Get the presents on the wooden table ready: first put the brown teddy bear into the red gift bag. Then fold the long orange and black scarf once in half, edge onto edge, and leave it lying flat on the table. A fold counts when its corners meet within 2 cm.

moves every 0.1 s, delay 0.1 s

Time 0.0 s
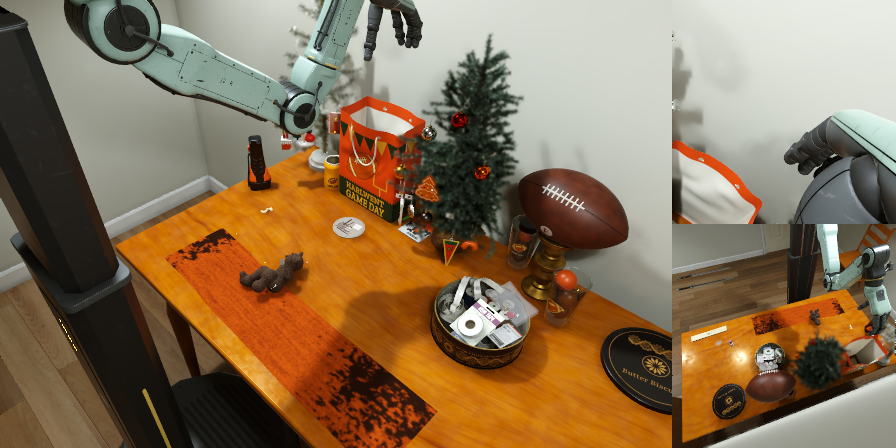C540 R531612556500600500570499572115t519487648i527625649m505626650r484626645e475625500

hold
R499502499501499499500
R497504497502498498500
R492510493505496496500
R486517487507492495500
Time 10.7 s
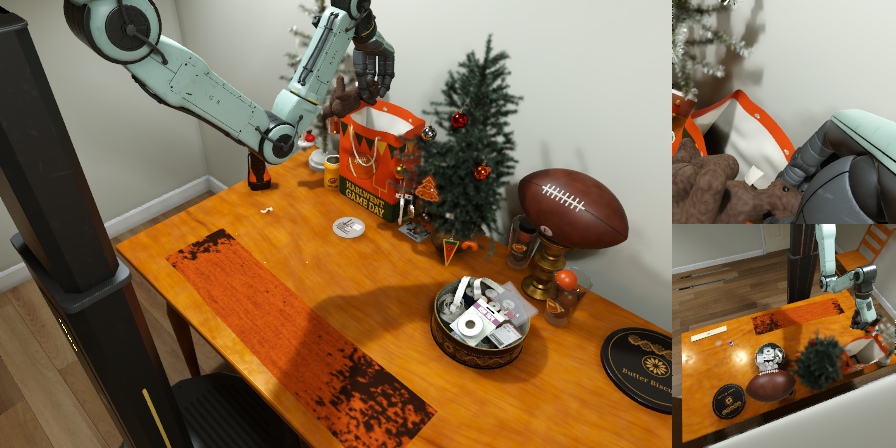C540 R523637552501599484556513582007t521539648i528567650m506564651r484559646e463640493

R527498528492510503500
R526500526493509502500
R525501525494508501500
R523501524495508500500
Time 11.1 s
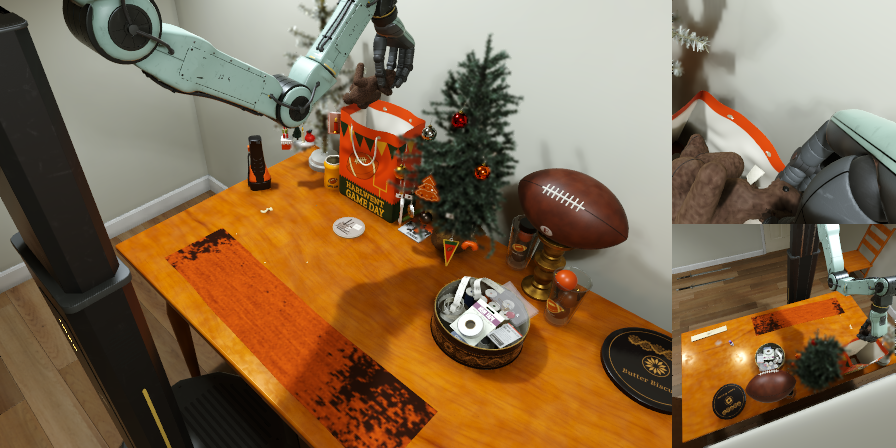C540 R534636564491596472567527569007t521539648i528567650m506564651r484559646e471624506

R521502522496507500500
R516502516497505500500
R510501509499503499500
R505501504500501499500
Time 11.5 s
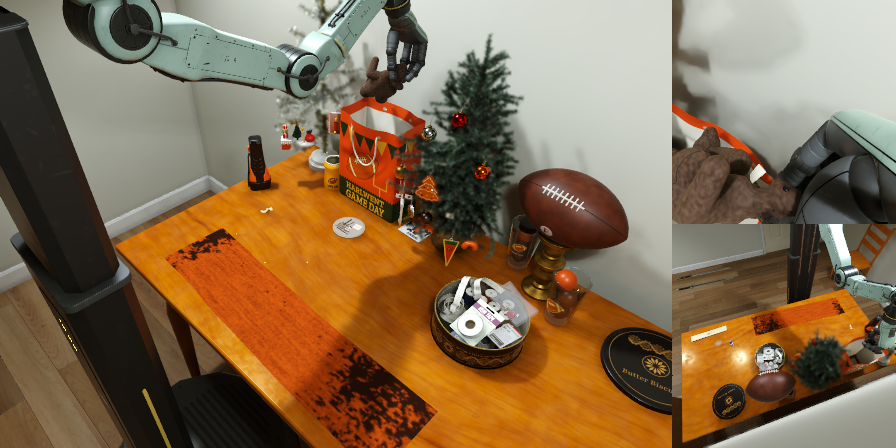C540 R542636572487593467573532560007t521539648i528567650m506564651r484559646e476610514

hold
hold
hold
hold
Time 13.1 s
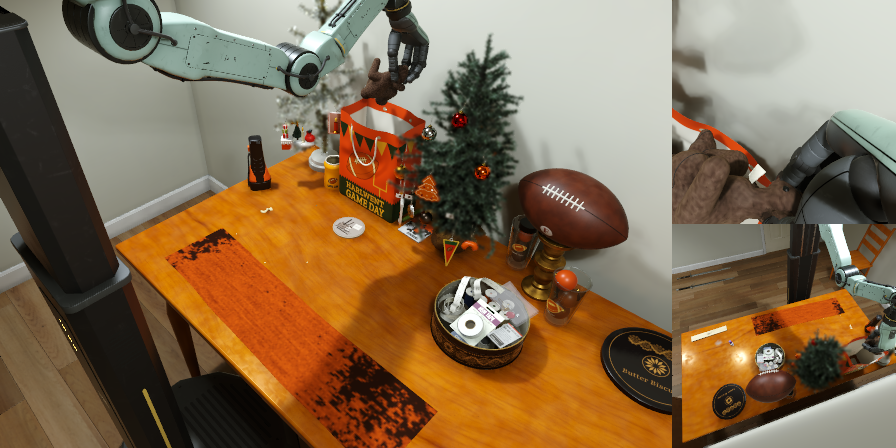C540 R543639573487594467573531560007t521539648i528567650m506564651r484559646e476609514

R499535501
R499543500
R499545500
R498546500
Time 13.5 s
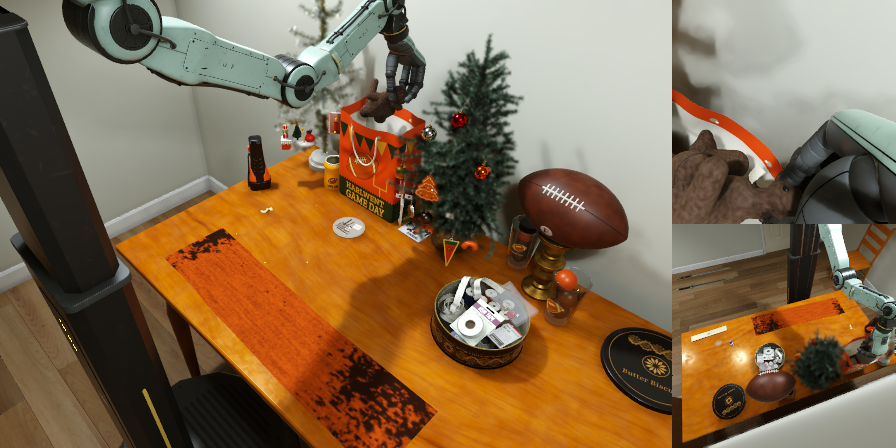C540 R543655573487593467573532560007t521539648i528567650m506564651r484559646e474615512

R498545501
R497545500
R496544499
R495542498
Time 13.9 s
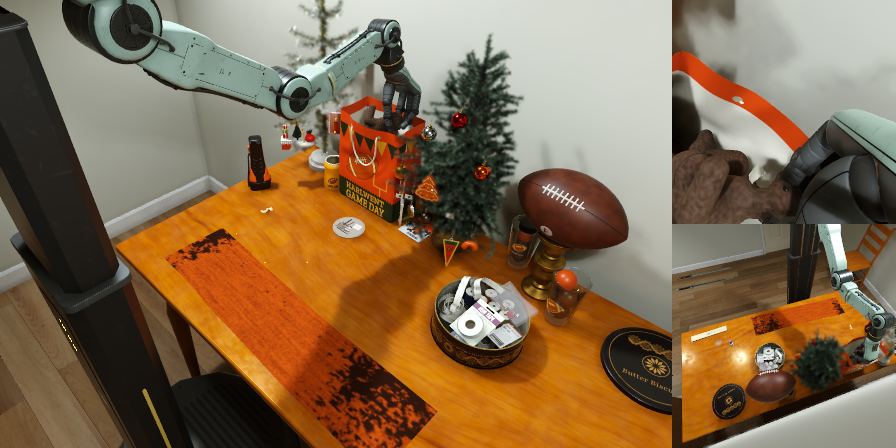C540 R541675573487593467573532560007t521539648i528567650m506564651r484559646e471621510

R494539497
R494537497
R495535497
R496533498
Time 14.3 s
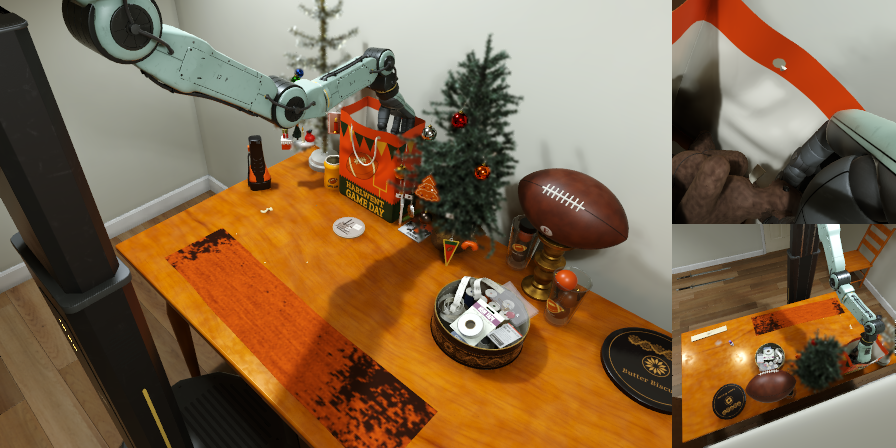C540 R539693572487593467573532560007t521539648i528567650m506564651r484559646e468626508

R498530499
R499528500
R499527499
R499522499
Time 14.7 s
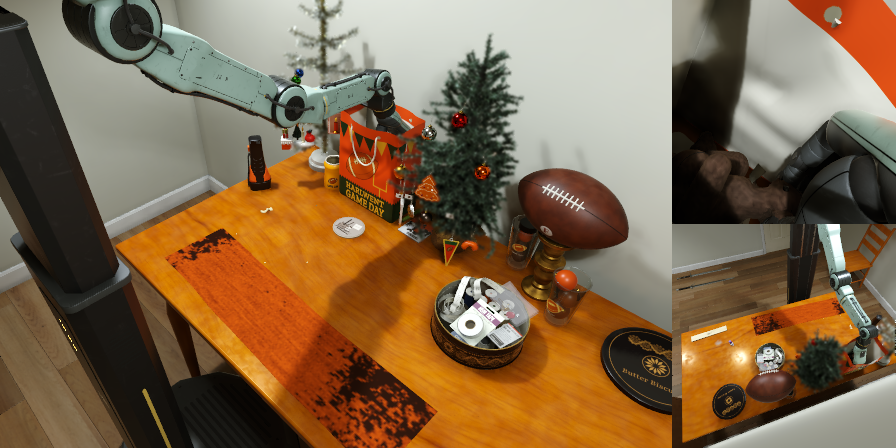C540 R538706572487593467573532560007t521539648i528567650m506564651r484559646e468625508

R500514500t500515496m500493497
R500506500t500508498i500497499m500501499r499508501
Rt499493500i500512500m500516500r499520502
Rt499484500i500520500m500522499r500531501
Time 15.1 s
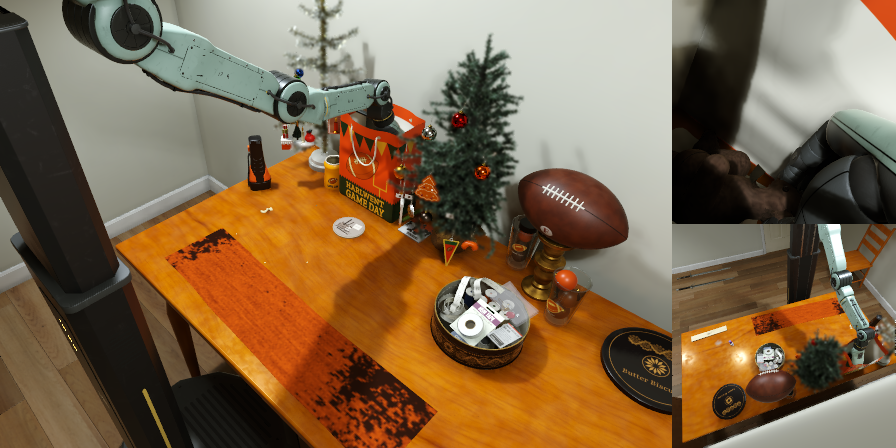C540 R538712572487594467573531560009t521538649i528568651m505565651r484561646e469623509

Rt499484500i499518499m500517499r501520499
Rt499487499i499516498m500514499
Rt500495500i500506499m500507500r500505499
Rt500499500i500501500
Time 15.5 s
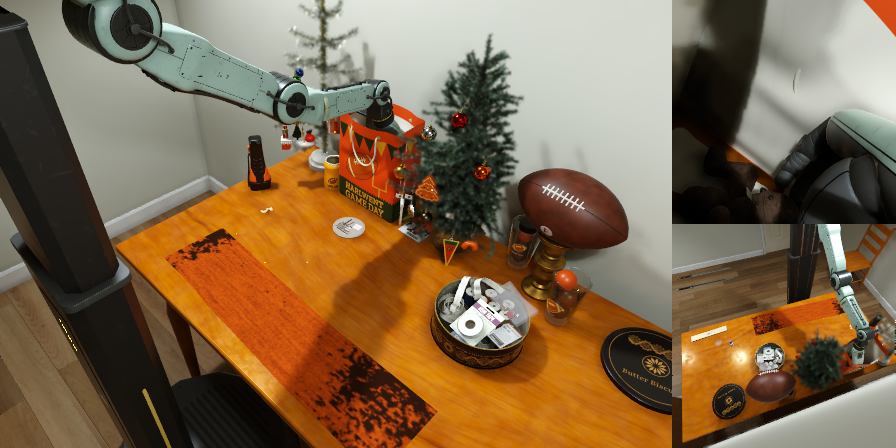C540 R538712571487594467574531560051t519520648i527592649m505590650r484588646e469624509

Rt500501500
hold
Rt500501500
hold
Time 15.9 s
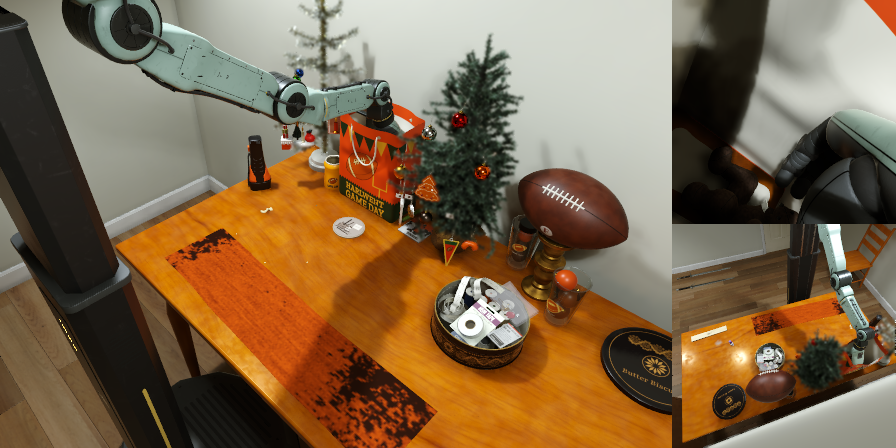C540 R538712571487594467574531560051t519521648i527591650m505591650r484592646e469624509

hold
hold
R500494500
R500486500
R500474500
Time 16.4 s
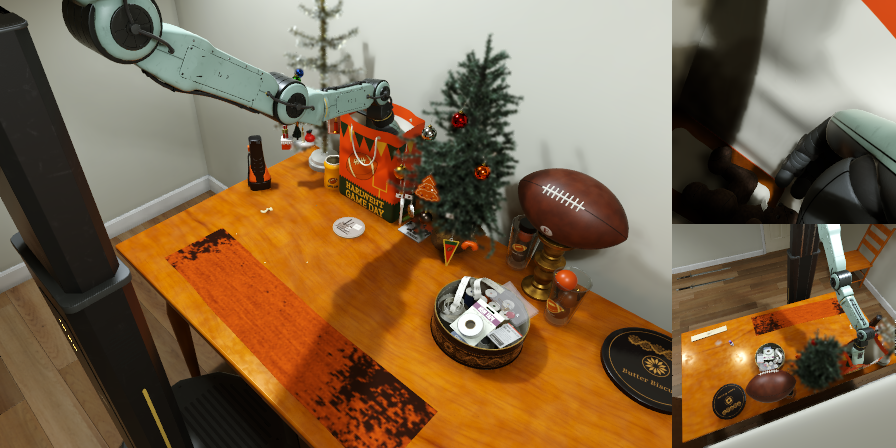C540 R538711571487594467574531560051t519521648i527591650m505591650r484592646e469624508

R500464500
R500457500
R499455499
R500452500
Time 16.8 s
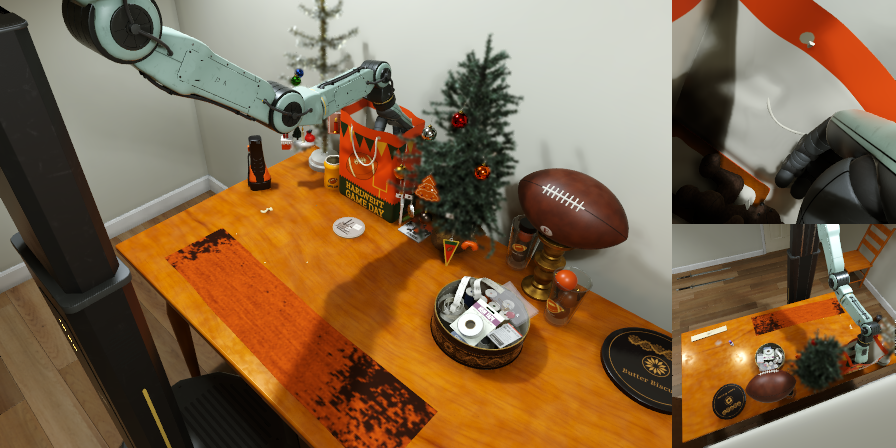C540 R538696572488594468574530561051t519521648i527591650m505591650r484592646e466628506

R500449500
R500447500
R500448499
R497449496500499501500
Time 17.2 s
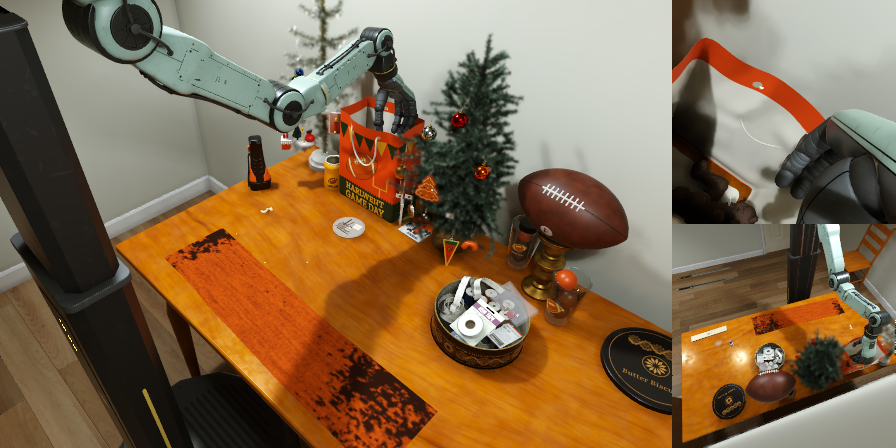C540 R538674571488594468574530561051t519521648i527591650m505591650r484592646e467627507

R493453490501497501500
R486470481503494501500
R481489474504492502500
R478499469505491503500
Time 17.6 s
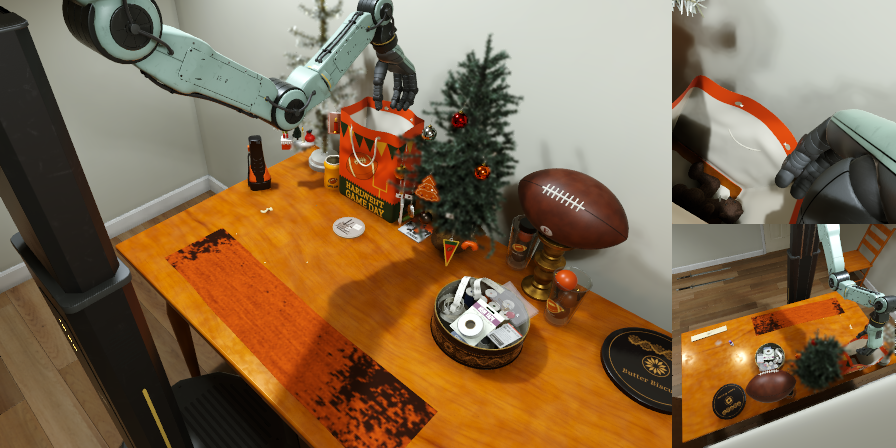C540 R534655567490595471570528565051t519521648i527591650m505591650r484592646e468628505

R475504464506489503500
R472508461506488503500
R472511458506487503500
R472514457506485504500
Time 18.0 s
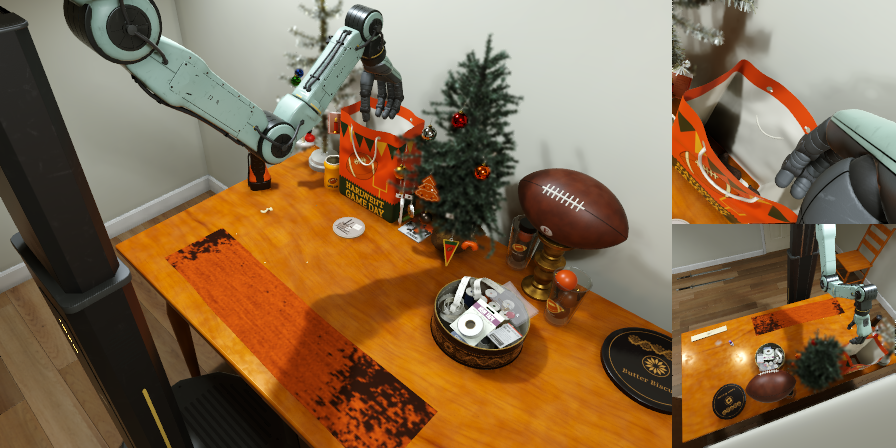C540 R524656552492597478558522578051t519521648i527591650m505591650r484592646e461642492

R474519456506484504500
R476522457505484503500
R478526458503484503500
R480528458503484503500
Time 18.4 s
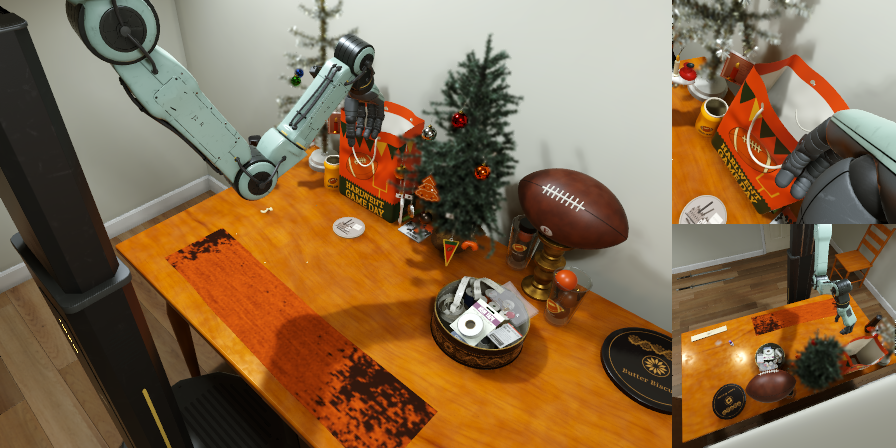C540 R512664533493599486537516591051t519521648i527591650m505591650r484592646e451654475

R481529459503484502500
R481529459502484502500
R481529459502484501500
R481529459502484500500
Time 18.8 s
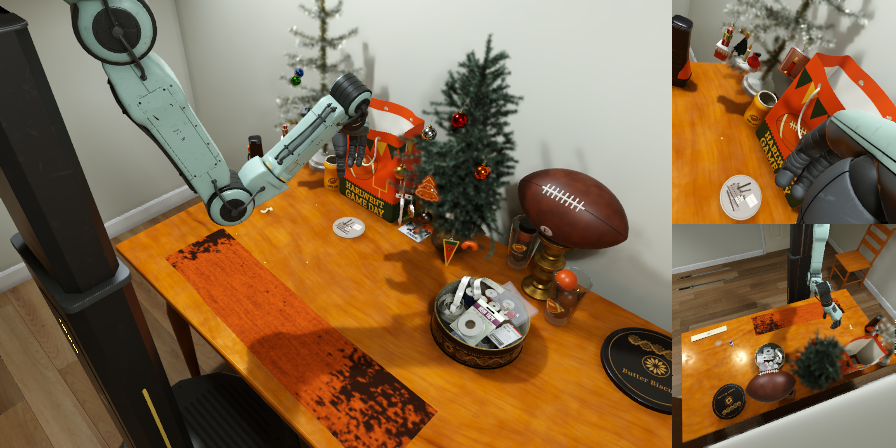C540 R503676515494599489513512598051t519521648i527591650m505591650r484592646e440660462

R480530459502484499500
R481530460502485498500
R481530460501486497500
R480530460500486496500
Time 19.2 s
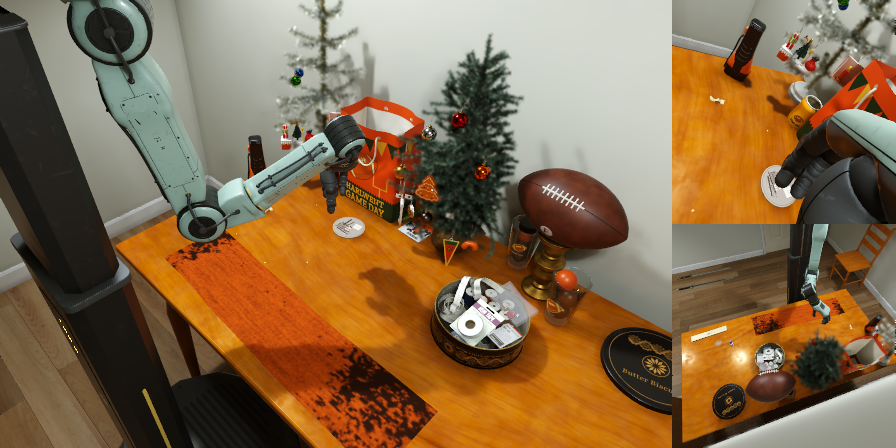C540 R495689497499600493490507599051t519521648i527591650m505591650r484592646e427663453

R480530461499487495500
R479531462498487495500
R478531463497487496500
R478532463496488497500t500498500i500501500m500501500r500501500
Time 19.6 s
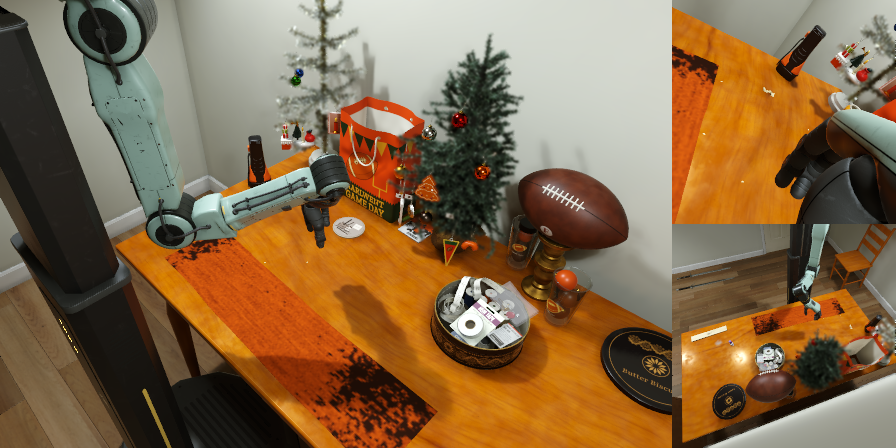C540 R487702480508600494470508595051t519521648i527591650m505591650r484592646e413665450

R477532464496489497500
R475532465496489498500t500498500i500502500m500502500r500502500
R474532467495488500500t500498500i500502500m500502500r500502500
R474532468495488502500i500502500m500502500r500502500
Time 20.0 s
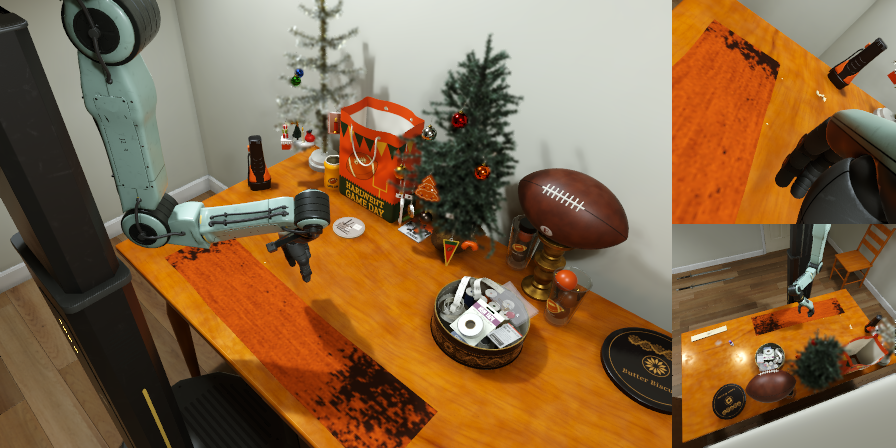C540 R477716464514599493454513588053t519520648i527592650m505592650r484593646e402664451

R477530470495490502500t500498500i500502500m500502500r500502500
R480526474496491502500i500502500
R485518482497493502500t500498500m500501500r500502500
R491510489498496502500
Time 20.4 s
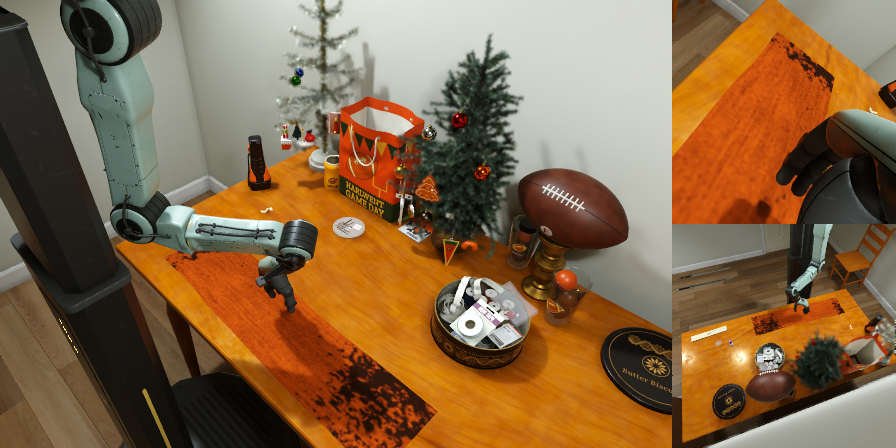C540 R466729451513599490440516579058t519518648i527595650m505595650r484595646e397663453

R496504494498498502500
hold
hold
R501501500
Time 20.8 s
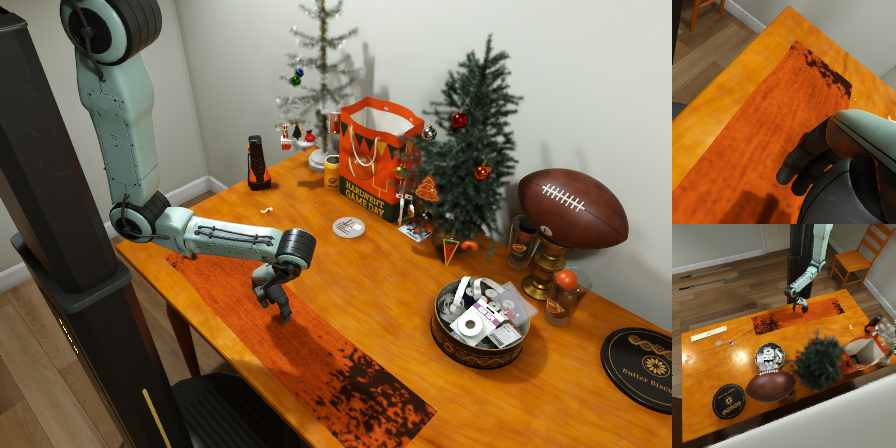C540 R464732448512599489437516576060t519517648i527595650m505595650r484596646e397663453

R500504500501500501500
R500509500502499502500
R501515500503498504500
R502520500505498506500
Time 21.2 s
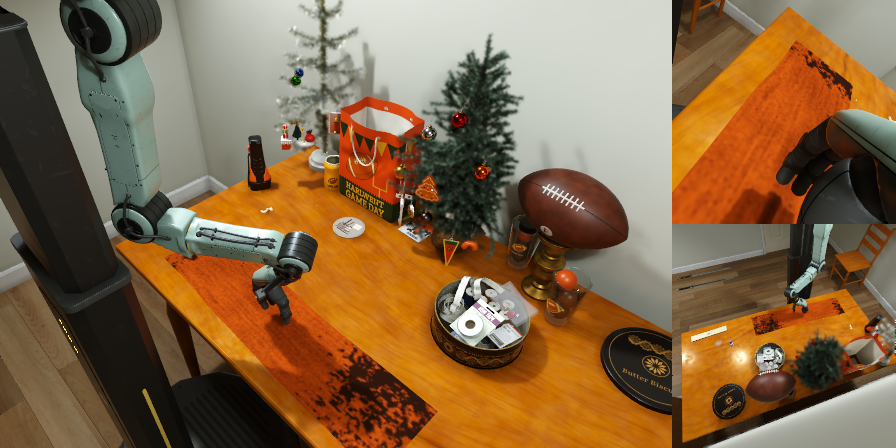C540 R464734448510599491436514575060t519517648i527595650m505595650r484597646e399664453

R501520499505498507500
R501516499504498506500
R501513500503498504500
R500510500502499502500
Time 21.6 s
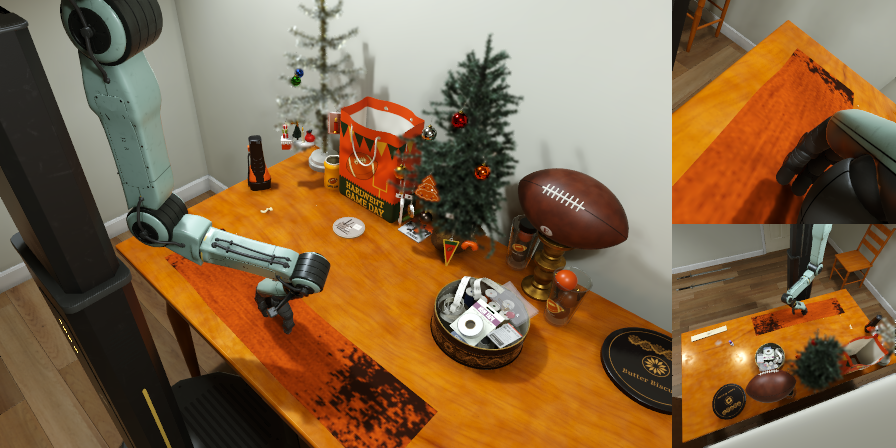C540 R464742448501600498433502574060t519517648i527595650m505595650r484597646e407664451

R500509499501499501500
R500508499500499501500
R500508500500500501500
Rm500500501
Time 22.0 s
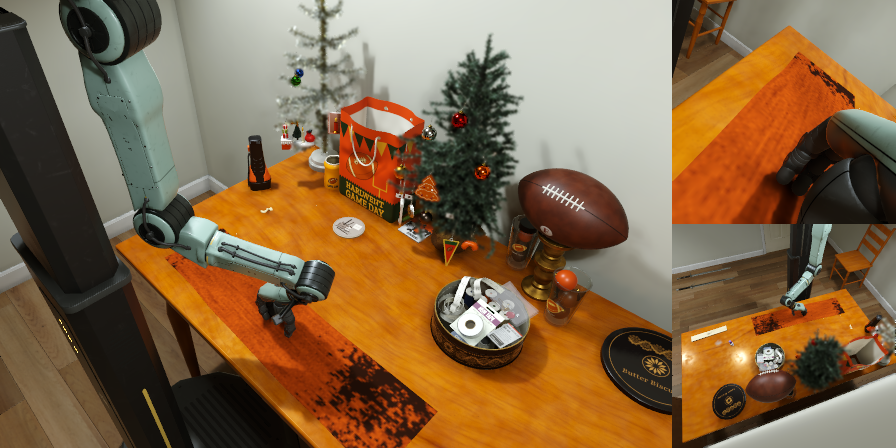C540 R464745448499600500431499573059t519517648i527596650m505596649r484597646e410664450

Rt500499501
hold
Rt500501501i500498500m500499501r500498500
R499507500t500504500i500495500m500495500r500495500
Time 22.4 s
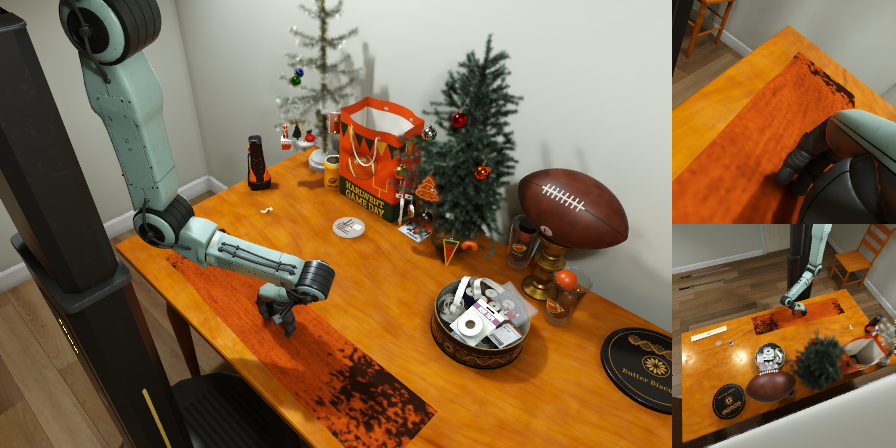C540 R464745448499600500432499573059t519517648i527596650m505596649r484597646e410664450

R499505500t500506500i500494500m500494500r500493500
Rt500509500m500491500
Rt500510500i500495500m500496500r500494500
R499505501t500505500i500495500m500496500
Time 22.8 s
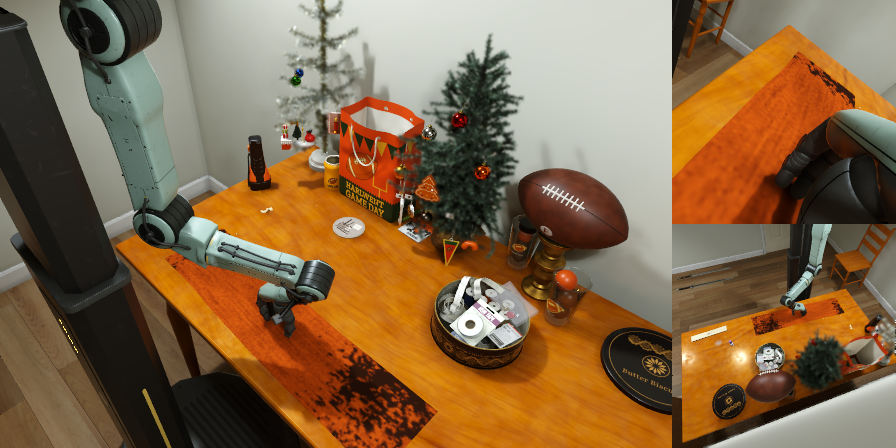C540 R464745447499600499432500573053t519519649i527591650m505590649r484590646e410665450

Rt501505500i500495500m500497500
Rt501506500
hold
hold
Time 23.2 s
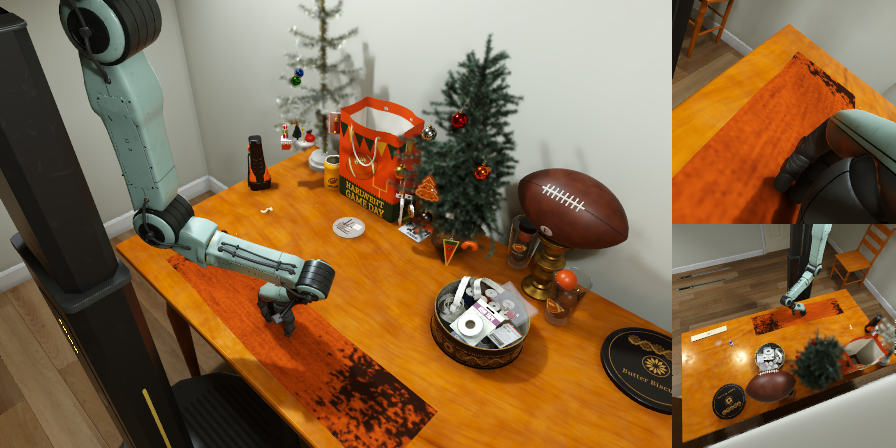C540 R464745447499600499432500573047t519520649i527586650m505585649r484586646e410665450

Rt500507499
Rt501515498i500493499m500497500r500496500
Rt502527494i500486497m500494498r500494500
Rt503532492i500483496m500491498
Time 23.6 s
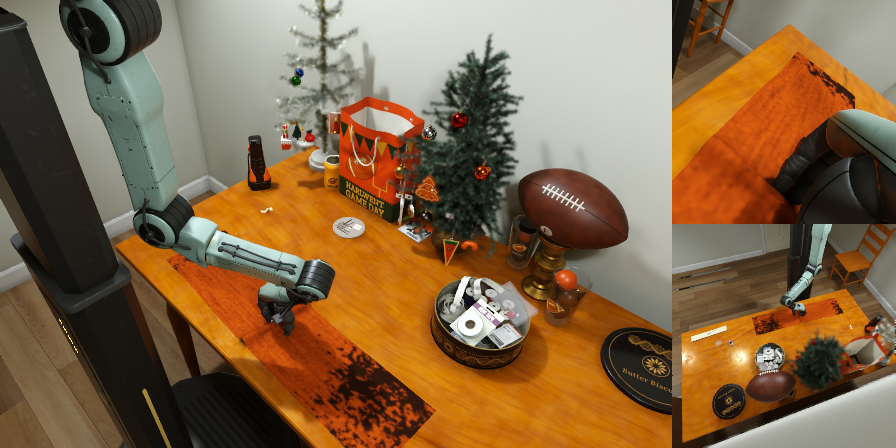C540 R464745448499600499432500573036t519527648i527582649m505583649r484584646e410665450

Rt503526492i500486496m500491498r500495500
Rt502517494i500489497m500492499r500494500
Rt500507498i500492498m500495500r500493500
Rt500501501i500495500m500498501r500494500
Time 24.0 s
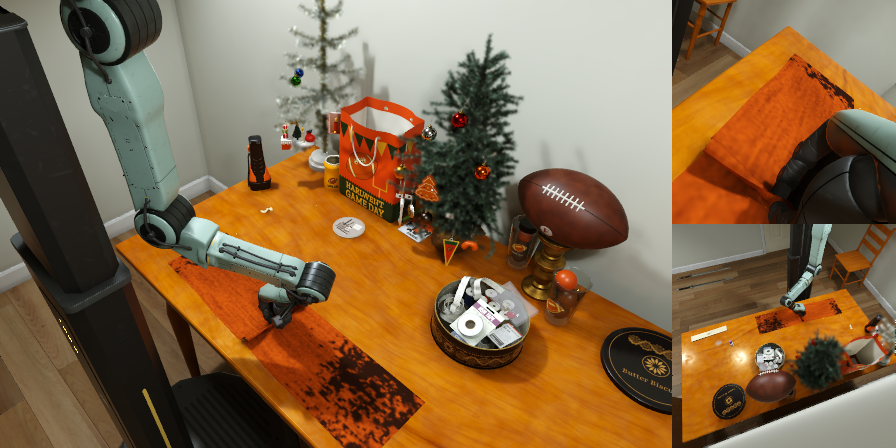C540 R464745448498600500431498573000t522552642i527570647m505572646r484576646e411665450

Rt501511496i499488497m500496500r500496500
Rt501513495i499487496m501495499r500496500
Rt502516494i500485496m501494499r500496500
Rt502517493i500484495m500495499
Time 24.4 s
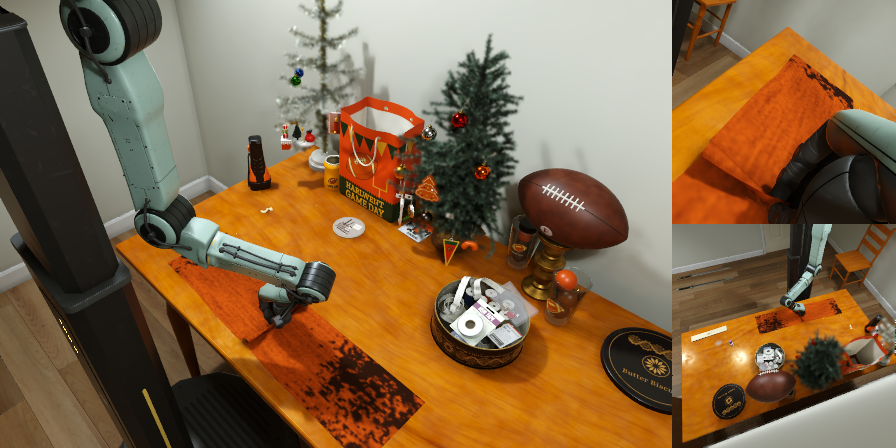C540 R464745448497600500432498573000t521552643i526569648m506567646r484570646e411665450

Rt502518492i500483494m500496499r500497500
Rt502520491i499482493m500495499r500496500
hold
hold
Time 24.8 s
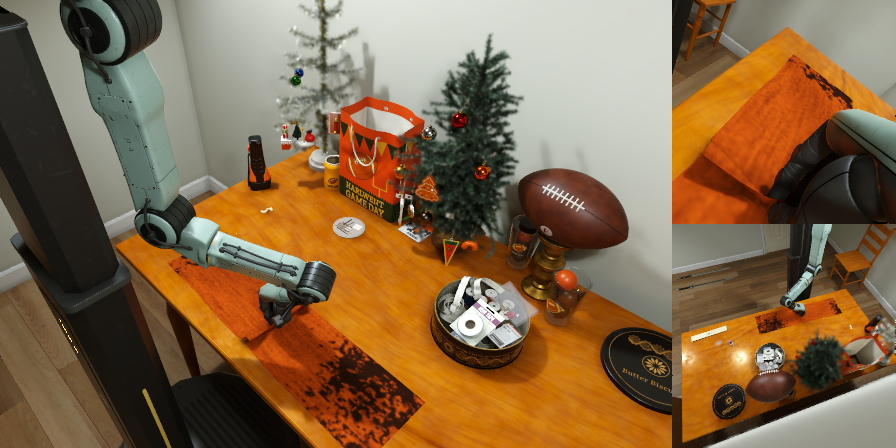C540 R464745448497600500432498573000t521552644i528568649m506564647r484566646e411665450

Rt502521491i499481493m500495499r500498499
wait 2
Rt503522490i498480493m501494498r500498500
R500503499t503523489i498480492
R502499497498500498500i498480492r500498500
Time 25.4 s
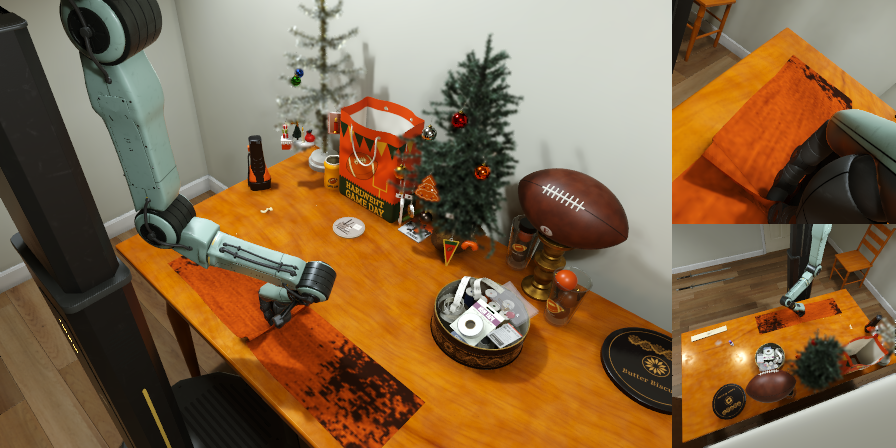C540 R464745448497600500432498573000t521552645i528567650m506562648r484563645e411665450

R505495494496500496500t503525489i498479492m500494497r500498500
R508490492495500494500
R509486491494500493500i500478491m500493497
R510484490494500493500t504526488i502477490r500498500
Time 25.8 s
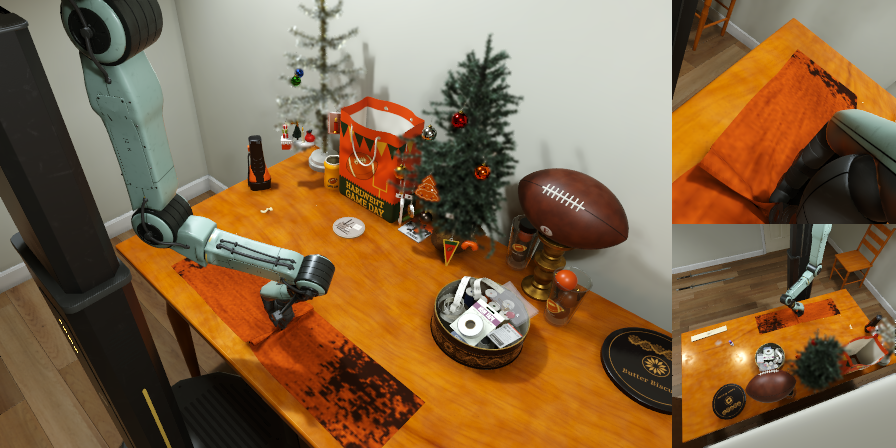C540 R467742445504600495432507573000t519552646i524567650m505562648r484560645e409665451

R512482488493500493500t505526488m501492497
R515478485492500492500
R517475483491499491500i502476490
R520470479489500490500
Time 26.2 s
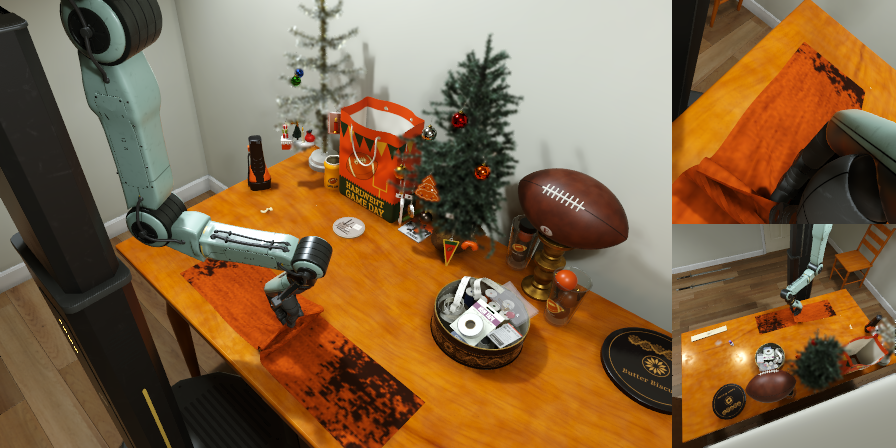C540 R473732438516597484433523571000t519552646i524568651m505562649r484559645e406664452

R523466476488500489500t503526487m501491496
R524465474488500489500t502526487i493479491
R525465474488500489500
R525465474489500490500
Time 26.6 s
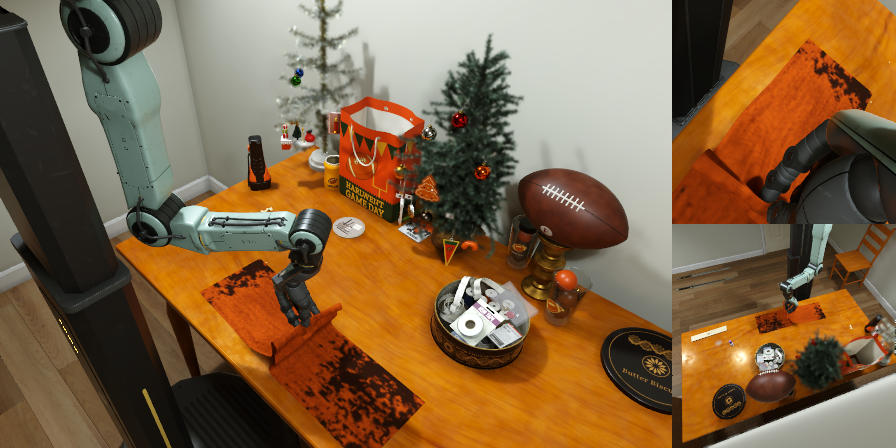C540 R484717427532589468439545565000t522553646i536563650m505560649r484559645e406664451

R525465474489500490500
R526465473489500491500i489483492
R526466473490500492500
R527468472491501492500i493480491
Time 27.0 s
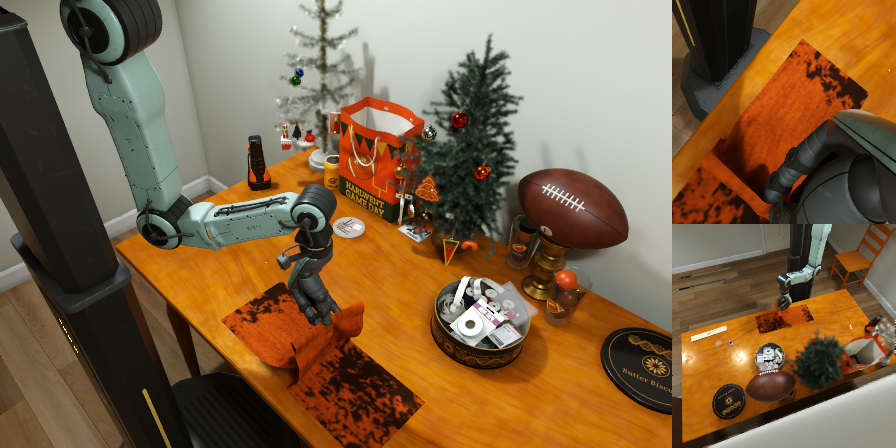C540 R496701414544578455447563556000t519554646i529566651m505561649r484559645e412665450

R528470470492501493500i500475490
R530473469493500494500m502490495
R531475468494500495500t505526487
R530479468496500497500t505527487i501474489
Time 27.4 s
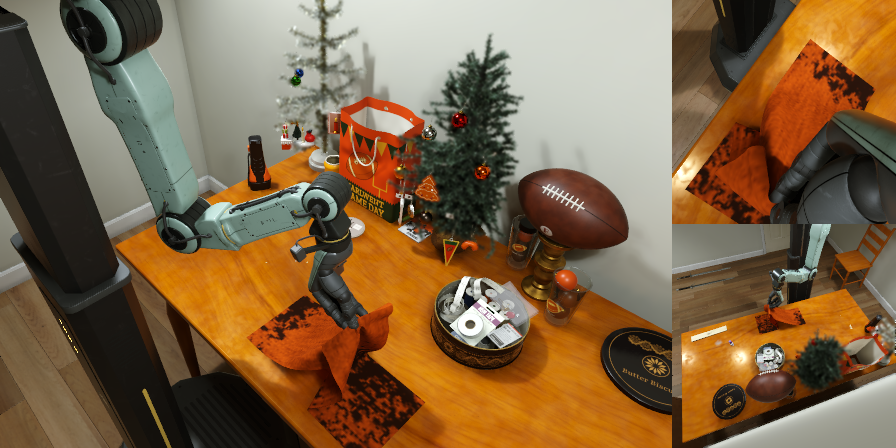C540 R509687401551567447454574549000t519554646i525567651m505562650r484559645e423664446

R530482468497500498500
R531485467497500498500
R531487467
R531490467499500499500
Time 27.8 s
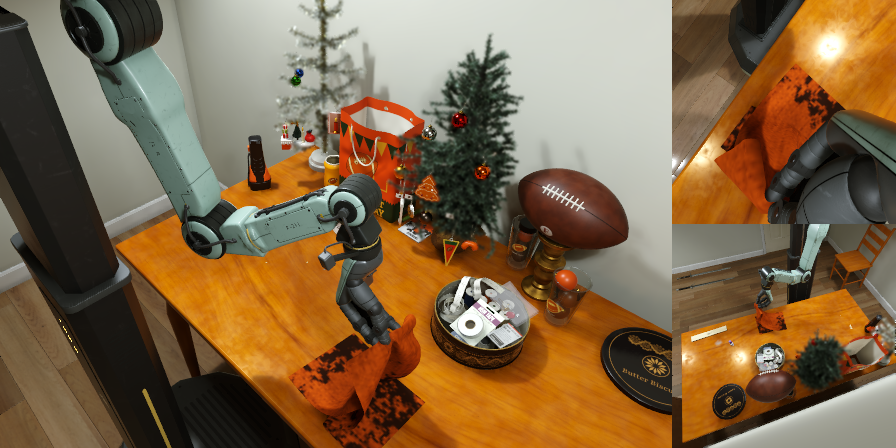C540 R523680386553564444456577546000t521554646i530566652m506562650r484559645e439660439

R532492466
R532493466
R532493466
R532493467
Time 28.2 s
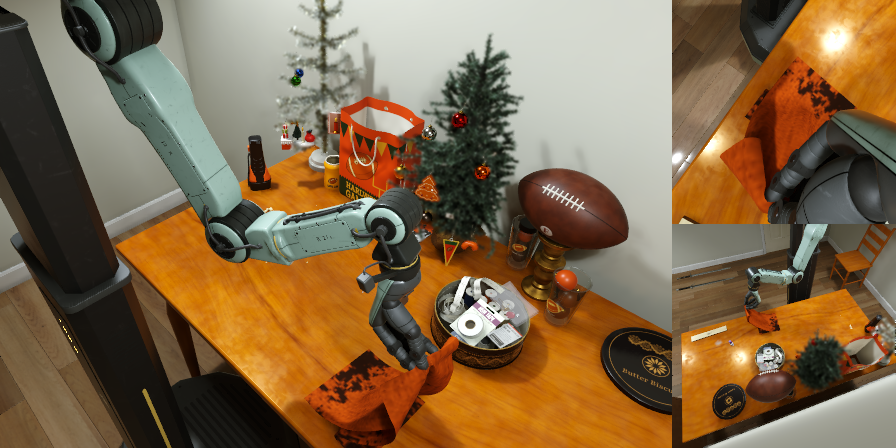C540 R537676370553563444456578546000t521554646i530566652m506562650r484559645e453654429

R532493466499500499500
R531494466
R531494467499500498500
R530494468
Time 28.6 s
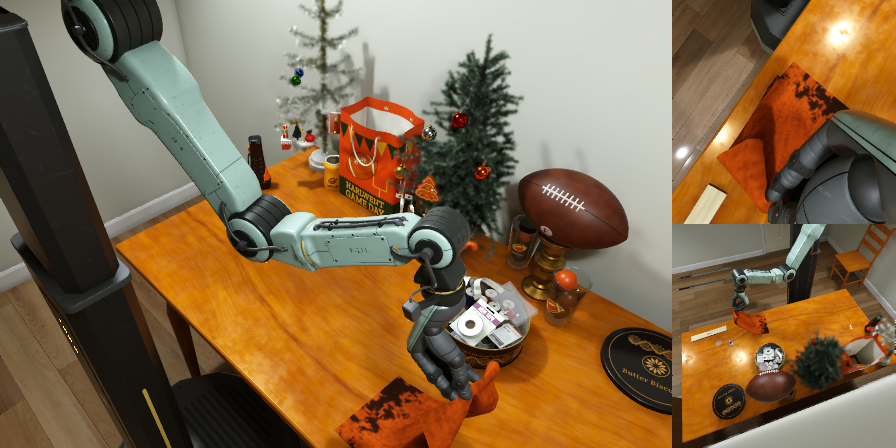C540 R552673355553562443457578545000t521554646i530566652m506562650r484559645e466643419

R527495471499500499500
R520496479499500499500
R512497488
R505498496
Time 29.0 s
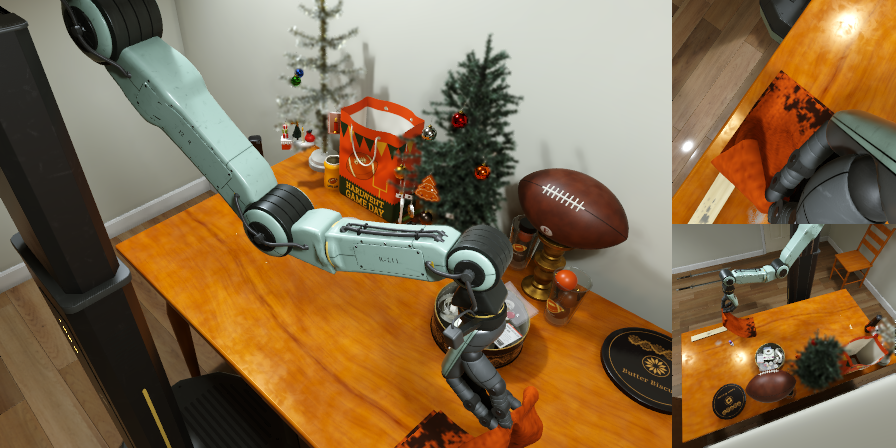C540 R563671344554561442458579544000t521554646i530566652m506562650r484559645e476632411

R501499500
hold
hold
hold
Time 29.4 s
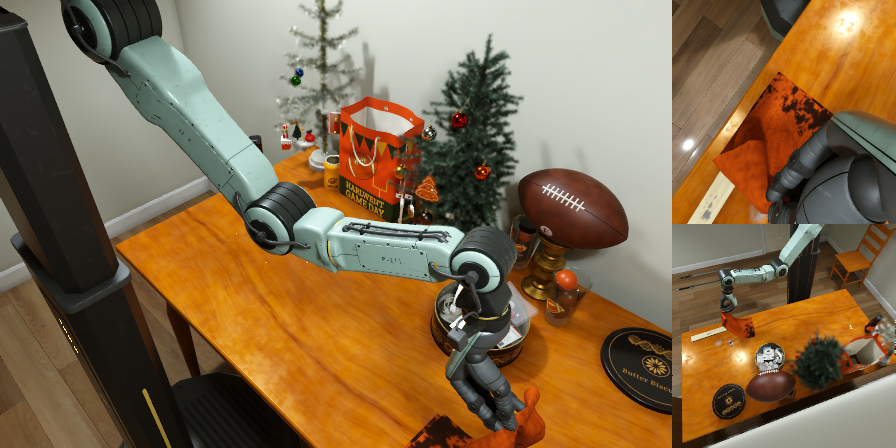C540 R563671343554561442458579544000t521554646i530566652m506562650r484559645e477631410

hold
hold
hold
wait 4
R495500504
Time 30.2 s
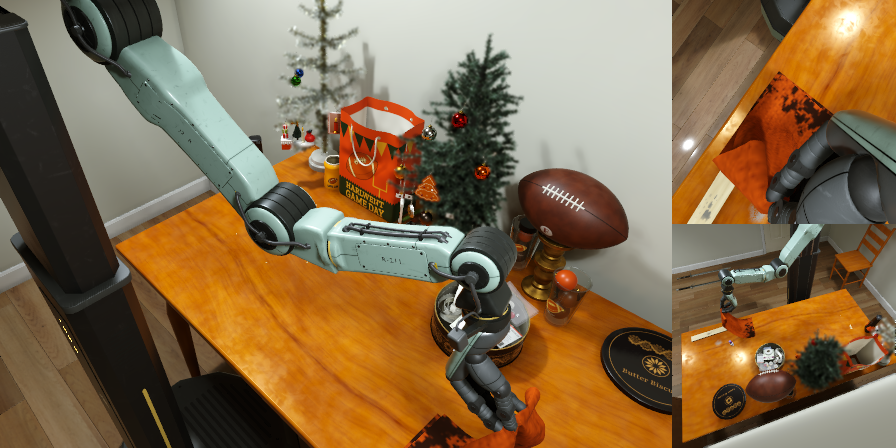C540 R563671343554561442458580544000t521554646i530566652m506562650r484559645e477631410

R490500510
R482501520
R474502528
R468502533
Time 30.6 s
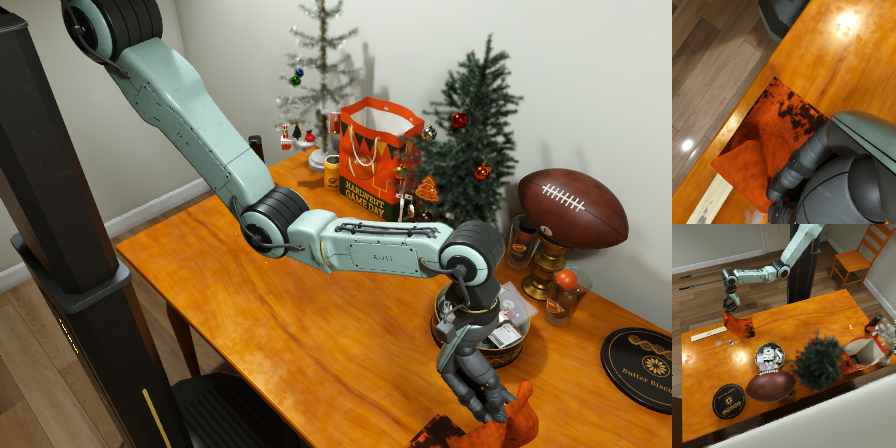C540 R559671348555561442458579544000t521554646i530566652m506562650r484559645e473636413

R466502537
R464503538
R464503538
R464503538500500500500
